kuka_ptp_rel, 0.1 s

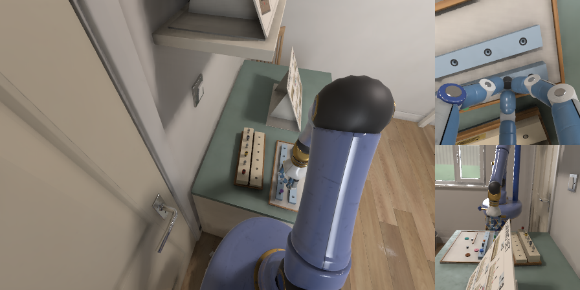R joints -16 31 -20 125 15 30 -148, 414 -17 74, -6 -4 -100, -68 73 1, 8, tips 0 -14 146, 12 7 146, -7 4 144. Torso joints 586. Base. Camera 11 172 781, 57 17 -80, 28 -96 0

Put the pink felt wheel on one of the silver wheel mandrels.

PTP_REL {A1 1.77, A2 0.04, A3 -0.62, A4 0.02, A5 0.82, A6 0.20, A7 0.71}
GRIP(0.0)
